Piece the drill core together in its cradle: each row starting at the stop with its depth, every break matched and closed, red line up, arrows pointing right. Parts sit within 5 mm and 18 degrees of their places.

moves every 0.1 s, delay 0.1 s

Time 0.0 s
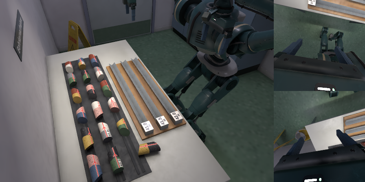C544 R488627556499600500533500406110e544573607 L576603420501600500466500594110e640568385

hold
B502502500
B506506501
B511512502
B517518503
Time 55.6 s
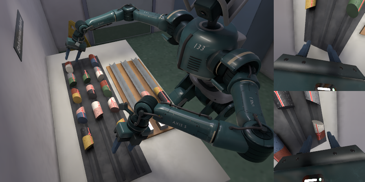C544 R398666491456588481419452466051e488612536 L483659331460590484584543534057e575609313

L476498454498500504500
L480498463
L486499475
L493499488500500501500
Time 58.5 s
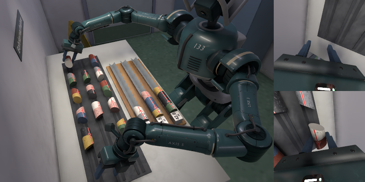C544 R394664486457588482418453468041e484613530 L473658312456588482581548534057e572610314

R542487468503500493500
R545496466504500490500
R546500464504500489500
R546500464504500489500
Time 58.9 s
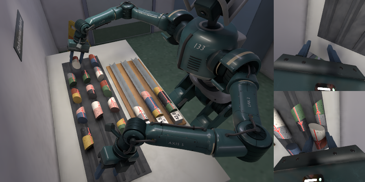C544 R412659472468594487413465466041e485606530 L473658312456588482581548534057e572610314

R546500464505499489500
R546501464504499489500
R546501464504500489500e492491478
R546500464504500489500
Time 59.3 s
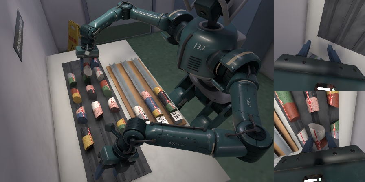C544 R431660457483598493409481463041e482604524 L473658312456588482581548534057e572610314

R546499464504500490500
R547500465504500489500
R546500466505499489500
R546500465505499489500
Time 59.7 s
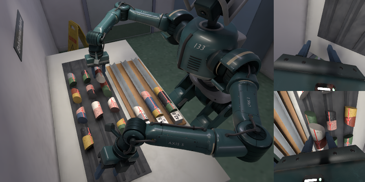C544 R451659441498600499407498463041e479601513 L473658312456588482581548534057e572610314

R546500465504500489500
R545499465504500490500e497497464
R545499465504500490500e499498463
R545499465504500490500e500502461
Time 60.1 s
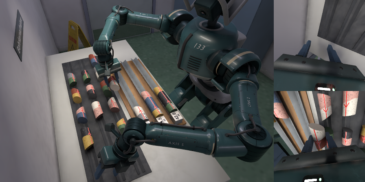C544 R473659424516599507409517463041e476601494 L473658312456588482581548534057e572610314

R545500466503500491500e502503462
R544501466502500493500e504502463
R537504471501500496500
R527507478500500498500
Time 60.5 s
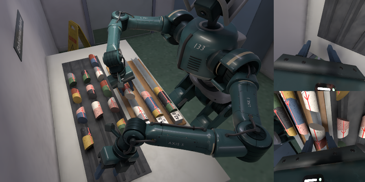C544 R491660409525596511411528464041e477602478 L473658312456588482581548534057e572610314

R515507487500500499500
R506503495
hold
hold
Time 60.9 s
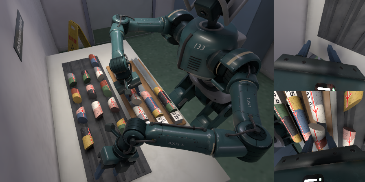C544 R495662406526596511411528464041e478603474 L473658312456588482581548534057e572610314

hold
R500507499
R501514498
R502517498501500500500
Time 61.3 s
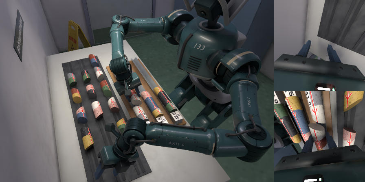C544 R495665406526596511411528464041e478604474 L473658312456588482581548534057e572610314

R502515498501501500500
R501513498
R501510499
R501507499
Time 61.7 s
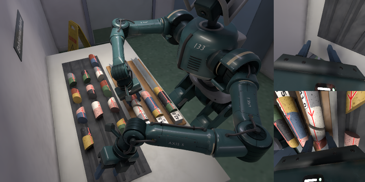C544 R495671405526596512411529465041e478607473 L473658312456588482581548534057e572610314

R501506499
R500504499
R500502499
hold
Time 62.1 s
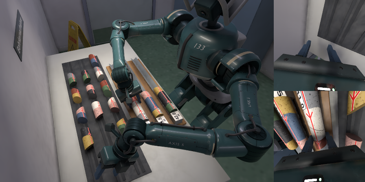C544 R496674405526596512411529465041e478609472 L473658312456588482581548534057e572610314

hold
R499501500
hold
R500499500
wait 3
R500500500500500500515
hold
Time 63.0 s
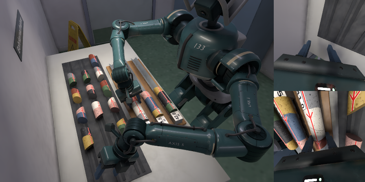C544 R496674405526596511411529465042e478609472 L473658312456588482581548534057e572610314

R499501500
hold
hold
R499493499
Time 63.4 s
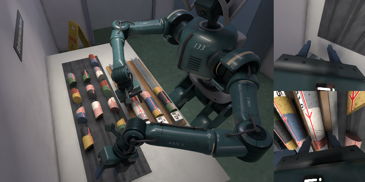C544 R496674405526596511411529465056e478609472 L473658312456588482581548534057e572610314

R496483498
R487474498499500502500
R478470499498500505500
R467475501496500509500
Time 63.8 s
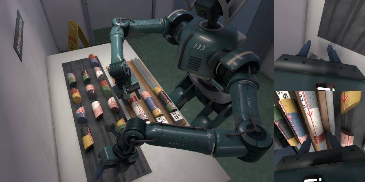C544 R490664404523597510410525464056e478604473 L473658312456588482581548534057e572610314

R459485503494499512500
R456496505494500514500
R457503505494500514500
R469510504496499509500
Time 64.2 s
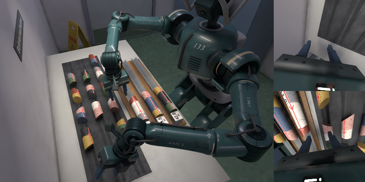C544 R474661406506600503407507463056e478601477 L473658312456588482581548534057e572610314

R483515502498500504500
R493512501
R497505500500500501500
hold
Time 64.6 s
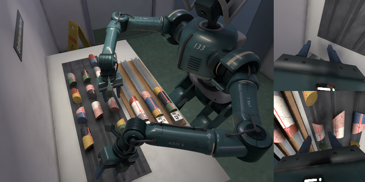C544 R468665407500600500407500462056e477602480 L473658312456588482581548534057e572610314

R501500500
R501500500
R500507500
R500517500500501500500
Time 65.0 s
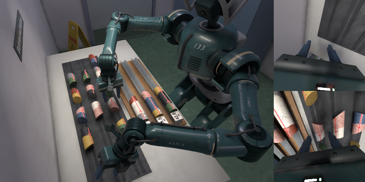C544 R468666406500600500407500462056e477603480 L473658312456588482581548534057e572610314

R501525501
R501527501
R501523500
R500515500
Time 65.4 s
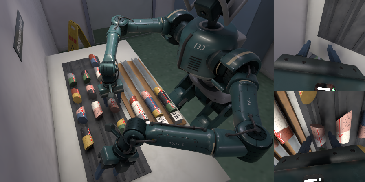C544 R468676407500600500407500463056e476607480 L473658312456588482581548534057e572610314

R500507500
R500502500
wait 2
R500500500500500500460
R500500500500500500460
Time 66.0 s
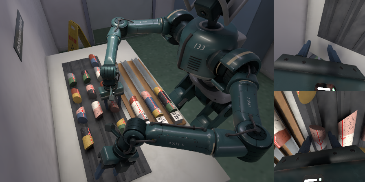C544 R468679407500600500407500463056e476609479 L473658312456588482581548534057e572610314

R500500500500500500460
R500500500500500500460
R500500500500500500490
R500500500500500500490
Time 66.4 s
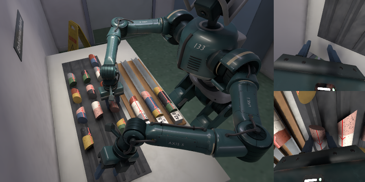C544 R468679407500600500407500463041e476609479 L473658312456588482581548534057e572610314

R500499500500500500490
R500490500
R501477500
R506464504e501479507
R514458510e501475513
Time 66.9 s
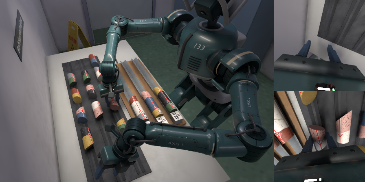C544 R469670407500600500407500463041e476605481 L473658312456588482581548534057e572610314

R526464518e501477521
R537478526e501482525 L500500500
R543490531
R546496532500499499500
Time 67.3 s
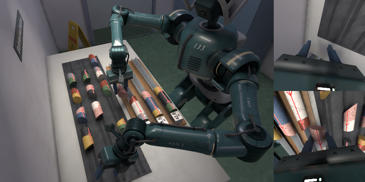C544 R481660416499600500407499463041e477598488 L473658311456588482581548534057e572610314

R546500531
R544503530
R535507524
R525510517
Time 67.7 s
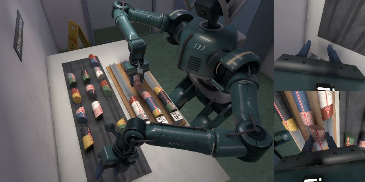C544 R501661429499600499408499462041e477596499 L473658312456588482581548534057e572610314

R514508509
hold
hold
hold
R501507499e500500497
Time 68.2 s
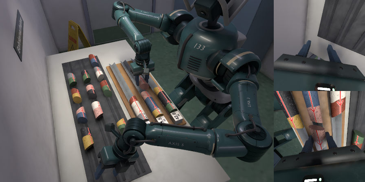C544 R505663432500600500407500462041e477597500 L473658312456588482581548534057e572610314

R501514498
R501517497
R501515497501501500500
R501513498
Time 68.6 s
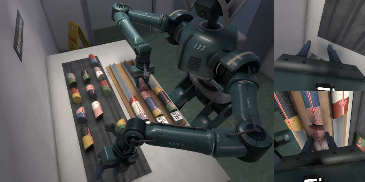C544 R505668431500600500407500462041e477598498 L473658312456588482581548534057e572610314

R501510498
R500507499
R500505499
R500504499
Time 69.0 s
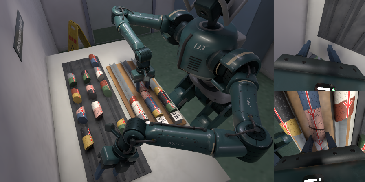C544 R505673430500600501407500463041e476601496 L473658312456588482581548534057e572610314

R500503500
R500501500
hold
hold
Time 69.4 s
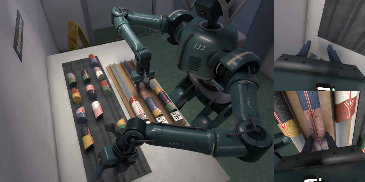C544 R505674430500600500407500463041e476602496 L473658312456588482581548534057e572610314

R500499500500500500500
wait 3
R500500500500500500514
R500501500500500500510
hold
hold
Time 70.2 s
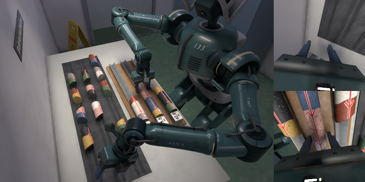C544 R505675430500600500407500463051e476602496 L473658312456588482581548534057e572610314

R500496500
R501485500
R497476501500504501500
R488473504499515502500
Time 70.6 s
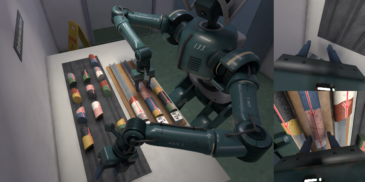C544 R505669430499600500406499465051e476599497 L473658312456588482581548534057e572610314

R481476505498526503500
R479485506496535504500
R481494505495541505500e504491513
R482498505494543504500e504492512
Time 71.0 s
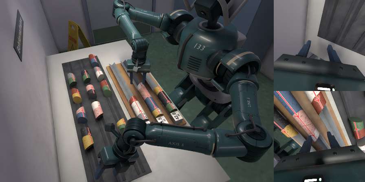C544 R498662432494600497400494505051e478595503 L473658312456588482581548534057e572610314

R482497505493542504500
R482498505492542504500
R481499505491542503500
R481499505490542503500
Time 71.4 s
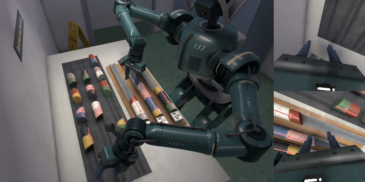C544 R489661435483598493429493570051e479594510 L473658312456588482581548534057e572610314

R482499506489542503500
R482500505488542502500e503500511
R482500505487541501500
R481499505486541501500
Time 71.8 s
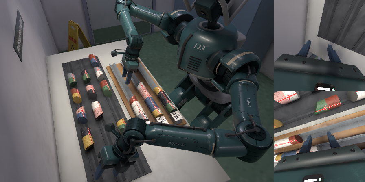C544 R481661437474596489484507598051e481594515 L473658312456588482581548534057e572610314

R482500505485541501500
R482501504484540500500
R482501504483539500500e502507512
R481501505483539499500e503505510
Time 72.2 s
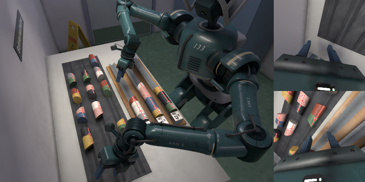C544 R474661439466593486535527590051e481597519 L473658312456588482581548534057e572610314

R481502504482539499500
R480504504481538498500
R479506504483532498500
R480510503489520499500
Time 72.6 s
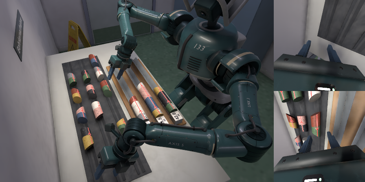C544 R466663441458589482576545547051e482601523 L473658312456588482581548534057e572610314

R484512501495509500500
R492507500
R498502500
hold
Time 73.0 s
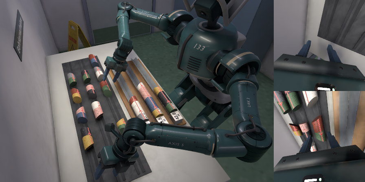C544 R460666441456588482581548533051e482605525 L473658312456588482581548534057e572610314

hold
R497505498
R494511497500501500500e497502493
R492518496501502500500e495504490
R490521496e495507489
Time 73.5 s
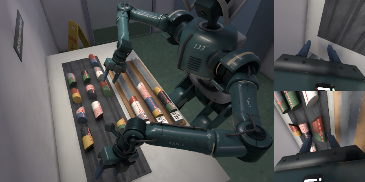C544 R459668441456588482582547533051e482606524 L473658312456588482581548534057e572610314

R491520496
R492515497
R494511498500500501500
R496507499
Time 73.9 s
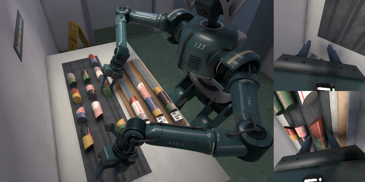C544 R455677439456588483582547532051e480610520 L473658312456588482581548534057e572609314

hold
R500501500
hold
hold
R500500500500500500460
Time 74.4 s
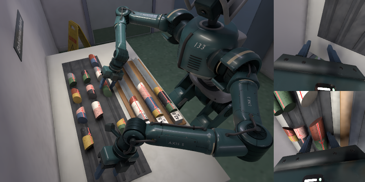C544 R454678439455588483582548532051e480610520 L473658312456588482581548534057e572609314

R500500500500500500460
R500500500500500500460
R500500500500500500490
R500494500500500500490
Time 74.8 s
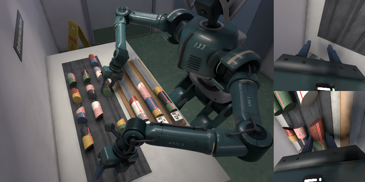C544 R454678439455588483582548532041e480610520 L473658312456588482581548534057e572609314

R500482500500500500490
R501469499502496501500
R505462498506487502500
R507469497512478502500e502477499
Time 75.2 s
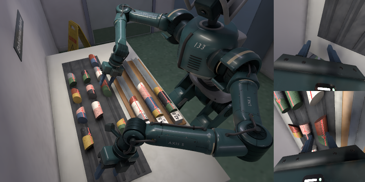C544 R455669439455588483579548538042e480607521 L473658312456588482581548534057e572609314

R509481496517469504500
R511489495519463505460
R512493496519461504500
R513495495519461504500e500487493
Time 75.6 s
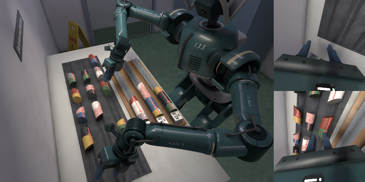C544 R459661437459590484548536580018e481599519 L473658312456588482581548534057e572610314

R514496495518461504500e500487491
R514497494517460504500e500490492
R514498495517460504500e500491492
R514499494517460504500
